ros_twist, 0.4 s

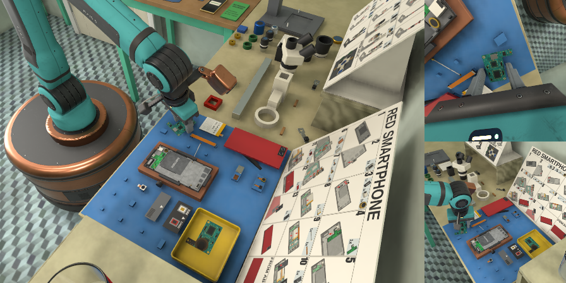R 666 -2 19, -1 17 -99, -95 29 6, 46. Camera 1005 -427 639, -30 53 -80, 86 52 2

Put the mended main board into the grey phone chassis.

twist: {linear: {x: -0.001, y: 0.001, z: -0.001}, angular: {x: 0.00, y: 0.00, z: 0.00}}
gripper: {position: 0.043}
